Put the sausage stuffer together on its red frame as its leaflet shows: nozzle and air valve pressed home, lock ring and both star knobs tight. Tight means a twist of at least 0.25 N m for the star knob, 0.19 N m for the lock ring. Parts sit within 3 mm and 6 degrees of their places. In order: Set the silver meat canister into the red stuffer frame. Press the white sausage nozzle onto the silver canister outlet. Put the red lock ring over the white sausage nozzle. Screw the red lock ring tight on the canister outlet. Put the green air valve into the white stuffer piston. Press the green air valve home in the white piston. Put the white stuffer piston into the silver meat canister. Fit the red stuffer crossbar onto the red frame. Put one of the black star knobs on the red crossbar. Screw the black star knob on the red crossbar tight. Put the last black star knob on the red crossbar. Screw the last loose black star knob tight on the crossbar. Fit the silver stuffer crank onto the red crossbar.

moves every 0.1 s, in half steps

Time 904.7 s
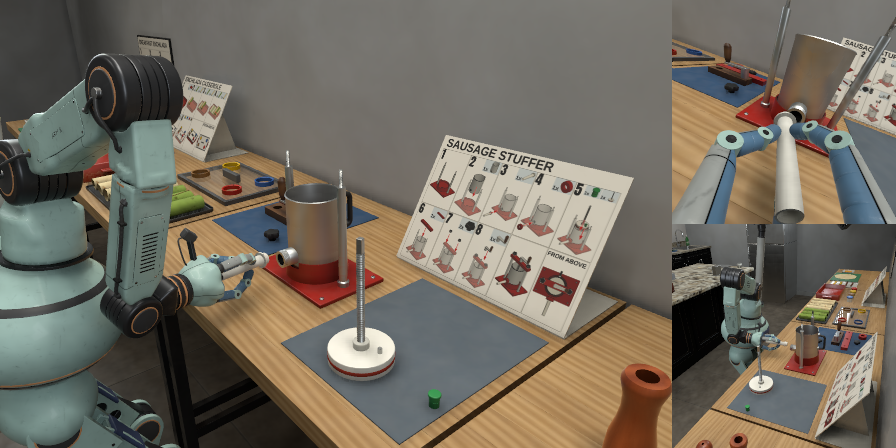C523 R450624484560511579575524439013t500488645i513508646m486508646e428531436

R499512504524524509500
R501512504524526509500t500523486m535484471
R501510504523526508500
R501508504521522508500
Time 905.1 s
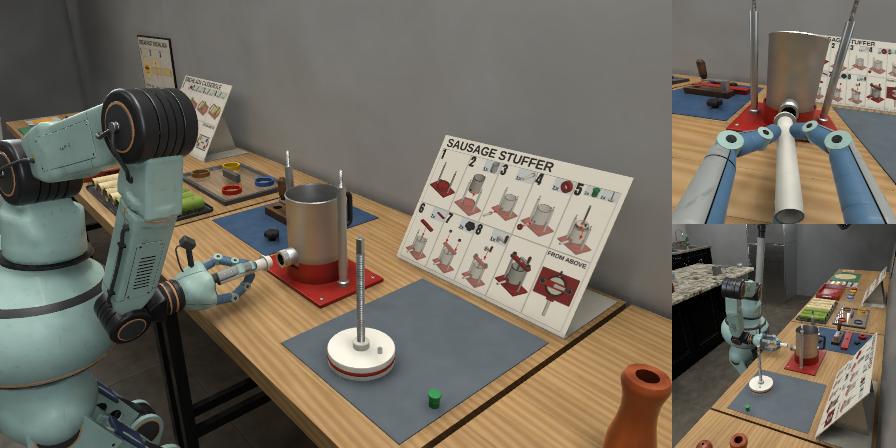C523 R451626484575502566559542431013t500488645i513508646m487508646e432542434

R499508504517518507500
R499506502513512506500
R501504502508508502500
R501502502504504501500
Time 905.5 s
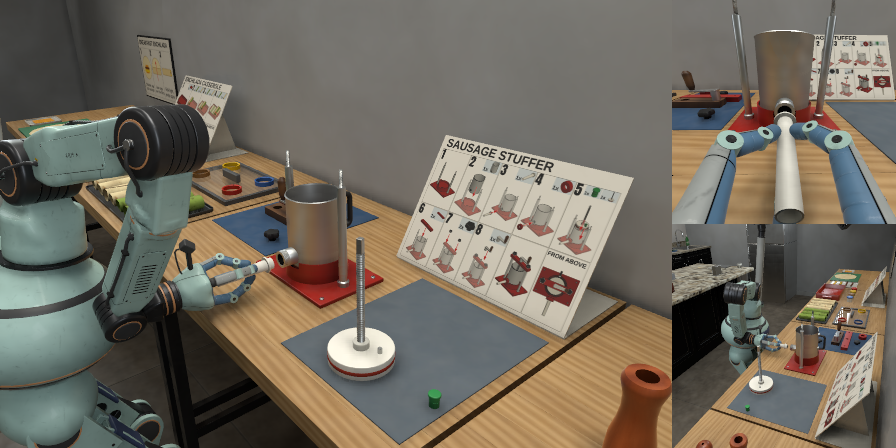C523 R451627485580500560552550431013t500488645i513508646m487508646e435548436

hold
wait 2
R503498503
R507498506499502502500
R509496507
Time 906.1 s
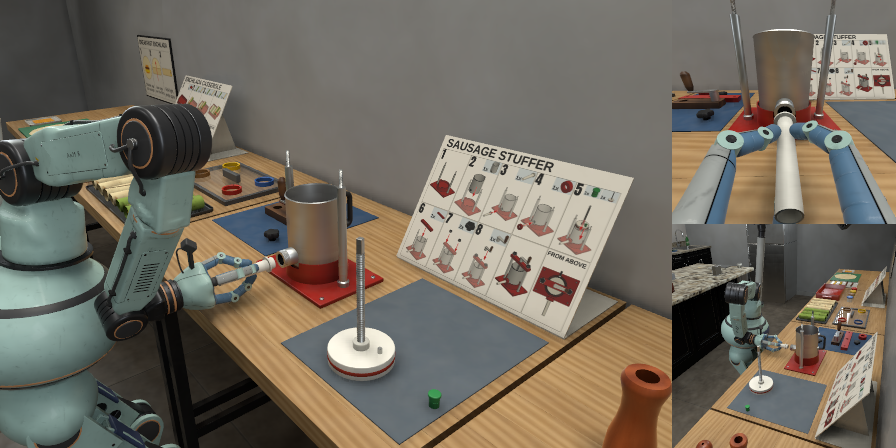C523 R452627485580500559551550430013t500488645i513508646m487508646e436548437

R509496505498502501500
R509498505
R509500507
R509500507
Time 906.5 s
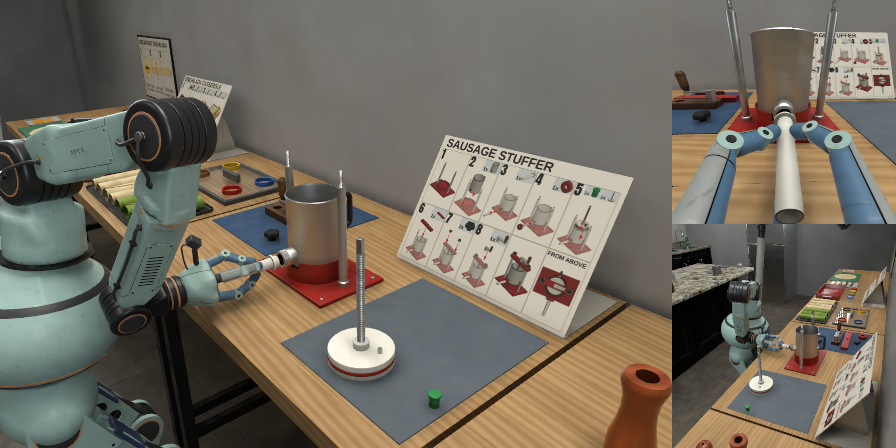C523 R454627487581502558550550429013t500488645i513508646m487508646e437547440

R509500505
R507500504
R505500504
R505500505
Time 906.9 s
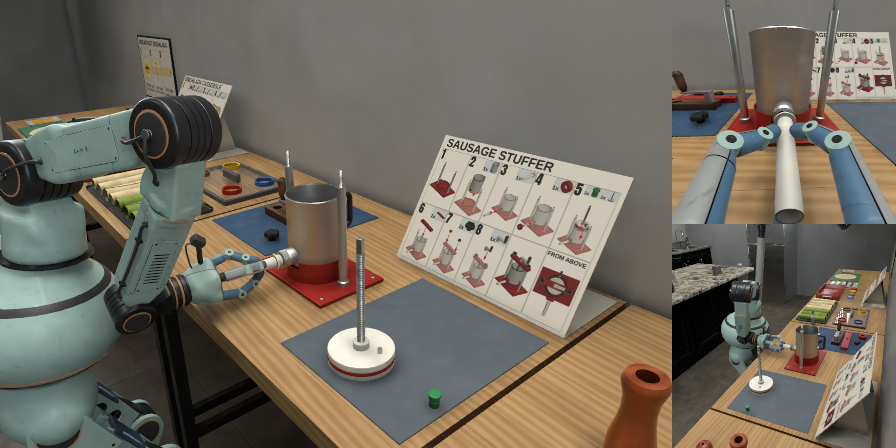C523 R455627488581501558550550429013t500488645i513508646m487508646e439546443

R505500505i465482470m536484470
R505500504
R505500504
R505500504
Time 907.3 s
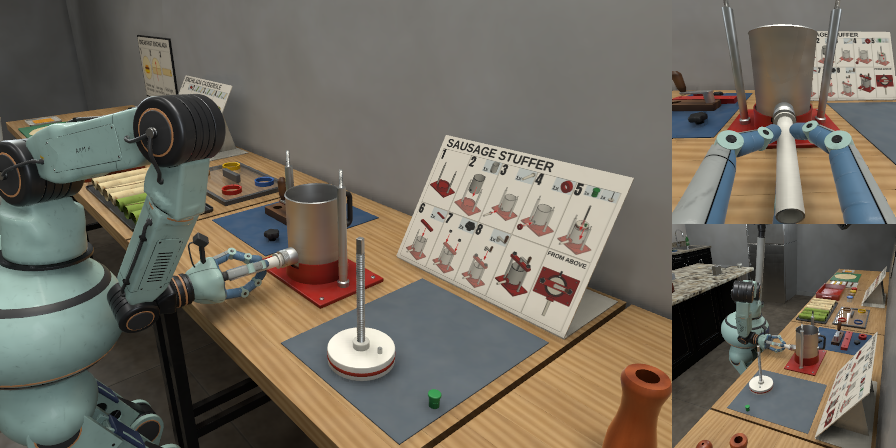C523 R456627489581501559550550429013t500488645i513508646m487508646e440546445

R505500504
R505500504
R505500505
R507500506
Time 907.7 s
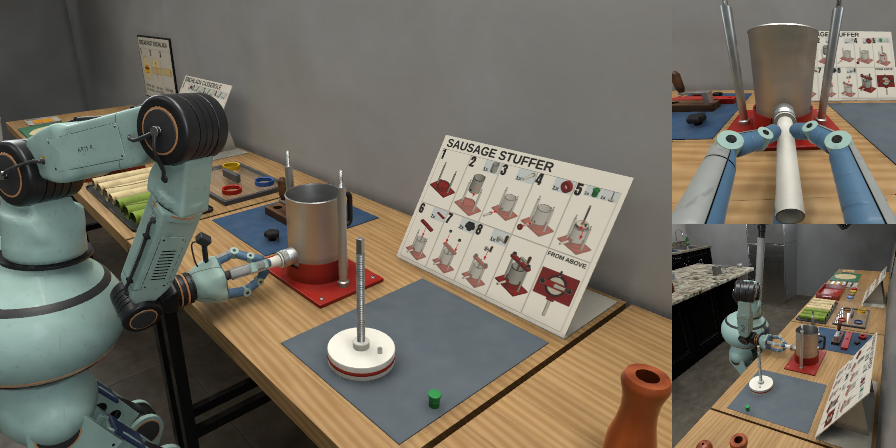C523 R457627490581501559550550429013t500488645i513508646m487508646e440546446

R507500504t500522487
R507500504
R507500504
R509500507
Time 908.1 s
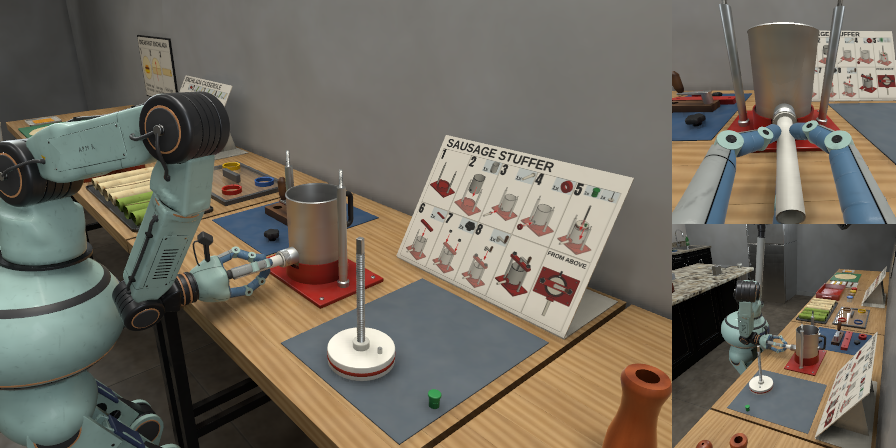C523 R458627490581502559550550429013t500488645i513508646m487508646e441546448

hold
hold
R502500501
hold
hold
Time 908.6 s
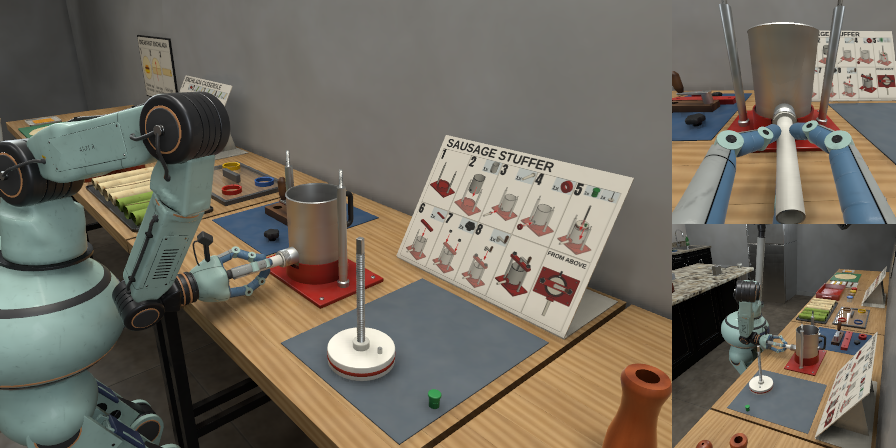C523 R458627490581502559550550429013t500488645i513508646m487508646e441546447

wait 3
R502500499
R501500498
hold
hold
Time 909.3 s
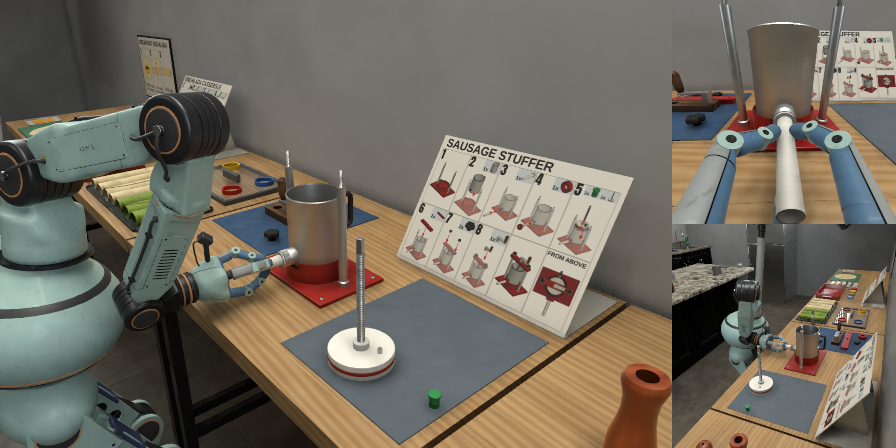C523 R458627490581501559550550429013t500488645i513508646m487508646e441546447

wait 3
R497498497
R493498496
hold
hold
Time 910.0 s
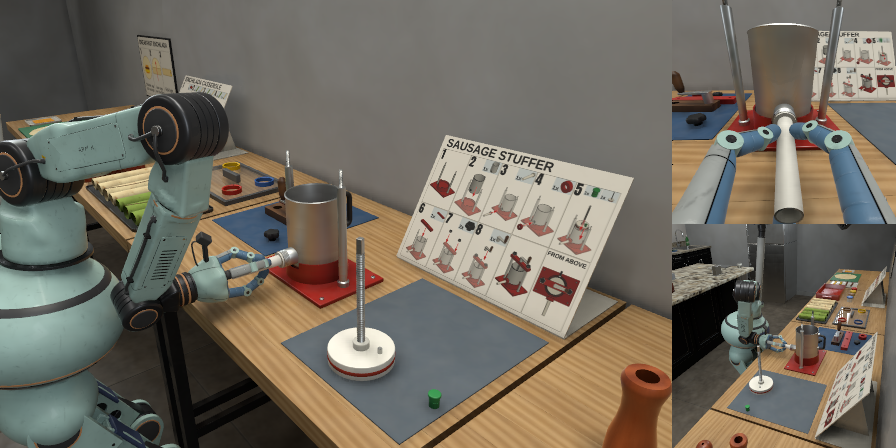C523 R457627489581502559550550429013t500488646i513508646m487508646e440546446

hold
hold
hold
R493500494
R488500490
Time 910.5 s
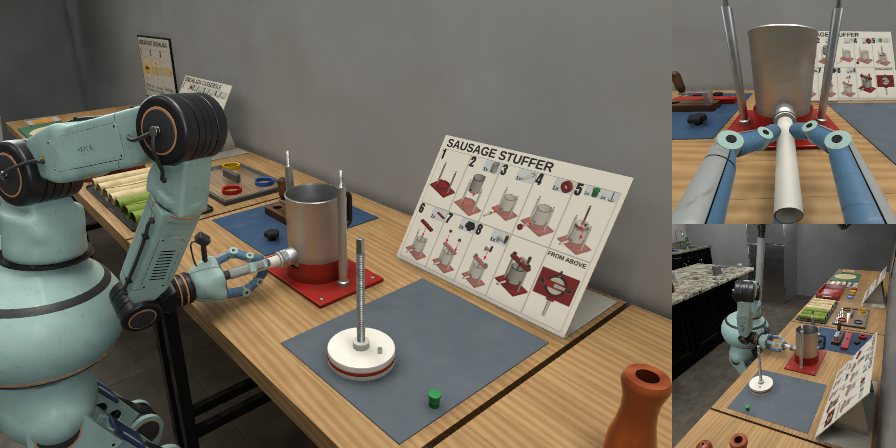C523 R457627489581502558550550429013t500488646i513508646m487508646e440546445

R487500488
R489500488
hold
hold
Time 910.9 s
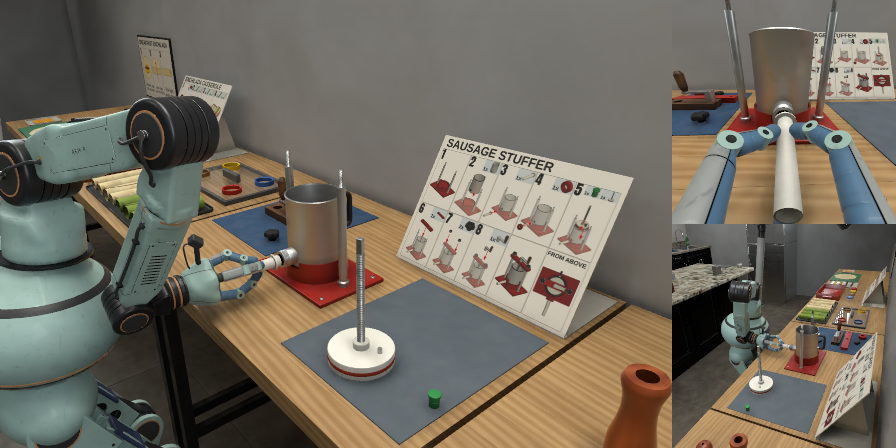C523 R454626487581502558550550429013t500488646i513508646m487508646e438546441

R500500500
hold
R500500500
R503500503
R507500506
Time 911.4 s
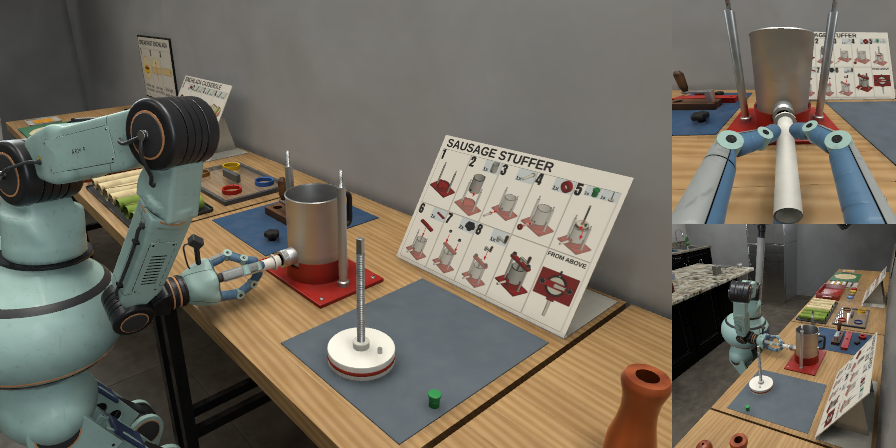C523 R454627487581501559550550429013t500488646i513508646m487508646e438546441

R509500507
R507500506t500521487i465483469
R507500506
R507502504
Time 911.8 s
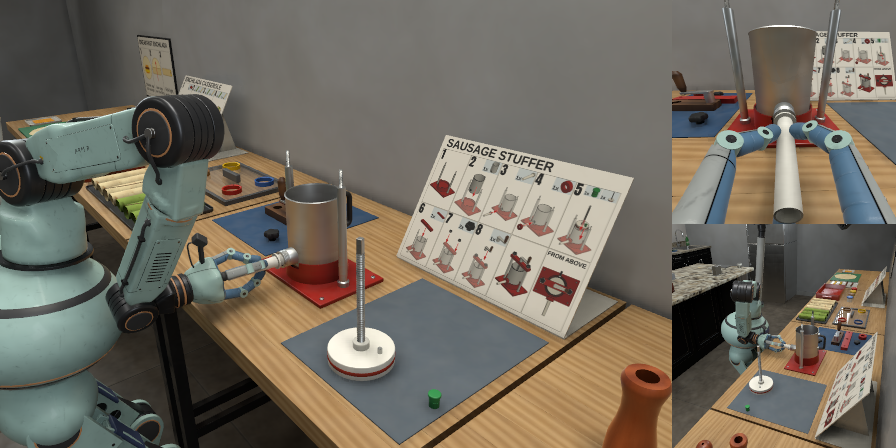C523 R456627488581501559550550429013t500487646i513508646m487508646e439546444

R507502504
R505500504
R505500505
R507500506
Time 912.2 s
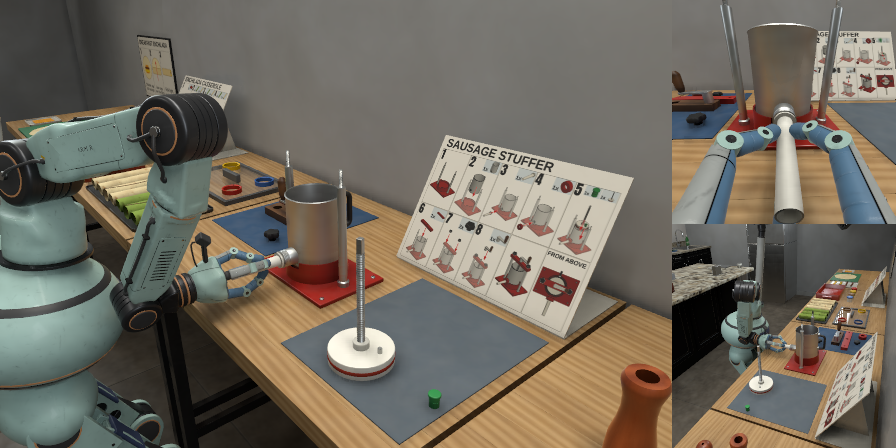C523 R457627489581501559550550429013t500487646i513508646m487508646e440546446

R507500504
R506500502
R503500503
R503500503
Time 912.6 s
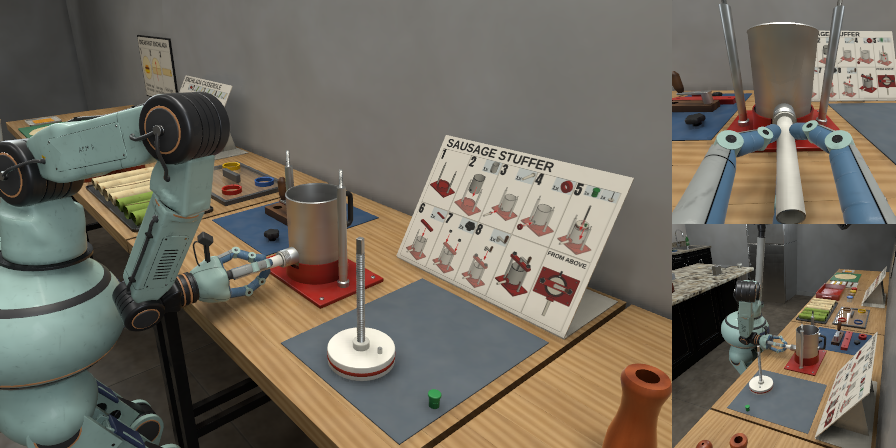C523 R458627490581501559550550429013t500488645i513508646m487508646e441546447

R505500504
R507500504
R509500507
R510500507
R512500508
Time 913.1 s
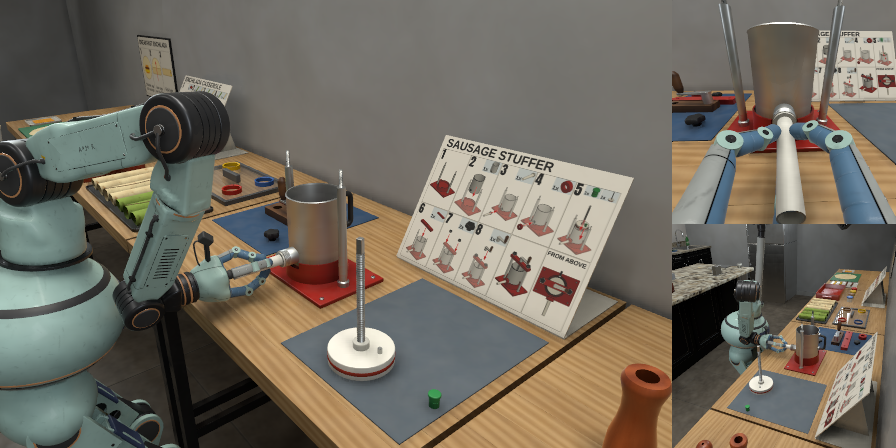C523 R458627490581501559550550429013t500488645i513508645m487508645e441546448

R514500508
R516500511t500526483i468481474m532481474
R504502501
R502502501
